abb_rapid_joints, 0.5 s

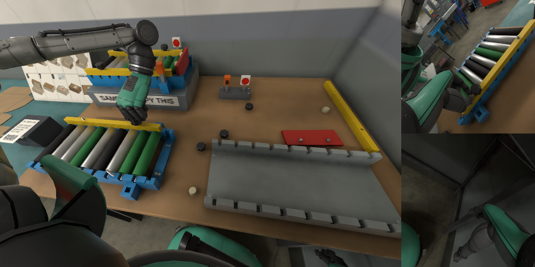R joints -50 12 11 125 19 -30 -3, 224 -289 603, 0 0 -100, 100 0 0, 96, tips 15 -12 123, 21 106 124, 4 106 125, -13 107 122, -28 104 102. L joints 129 70 -121 108 118 -116 -147, 355 348 944, 0 0 -100, 99 -10 0, 0, tips 15 -41 122, 16 -57 124, 6 -45 64, -10 -42 57, -22 -41 52. Torso joints 206. Base. Head 24 42. Camera 149 34 1248, 56 30 -77, 40 -91 -7
T_ROB_R: MoveAbsJ [-49.5,11.9,10.7,125.3,18.7,-30.4,-3.3], vmax, fine, tool0;
T_ROB_R: g_MoveTo 96.0;
T_ROB_R: Set_thumb [15.0,-12.0,123.1];
T_ROB_R: Set_index [21.1,105.7,124.2];
T_ROB_R: Set_middle [4.0,106.2,125.3];
T_ROB_R: Set_ring [-12.5,106.7,121.6];
T_ROB_R: Set_little [-28.1,104.4,102.2];
T_ROB_L: MoveAbsJ [129.3,70.1,-121.0,108.3,117.7,-116.2,-147.3], vmax, fine, tool0;
T_ROB_L: g_MoveTo 0.0;
T_ROB_L: Set_thumb [15.4,-41.4,122.0];
T_ROB_L: Set_index [16.2,-56.7,123.6];
T_ROB_L: Set_middle [6.4,-44.6,64.5];
T_ROB_L: Set_ring [-10.0,-42.2,57.4];
T_ROB_L: Set_little [-21.5,-41.1,52.5];
Set_torso [205.9];
Set_base [0.0,0.0,0.0];
Set_head [24.0,41.9];

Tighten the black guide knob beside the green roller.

T_ROB_R: Set_thumb [14.9,-11.9,123.1];
T_ROB_R: Set_index [21.1,105.6,124.3];
T_ROB_R: Set_middle [3.9,106.2,125.3];
T_ROB_R: Set_ring [-12.6,106.7,121.6];
T_ROB_L: MoveAbsJ [129.3,70.2,-121.0,108.3,117.6,-116.2,-147.3], vmax, fine, tool0;
T_ROB_L: g_MoveTo 20.6;
T_ROB_L: Set_thumb [15.4,-21.7,124.6];
T_ROB_L: Set_index [15.4,-71.5,125.6];
T_ROB_L: Set_middle [5.7,-43.8,73.4];
T_ROB_L: Set_ring [-9.8,-40.7,65.5];
T_ROB_L: Set_little [-21.4,-39.8,58.2];
Set_base [-0.1,-0.1,0.0];
Set_head [23.9,41.9];
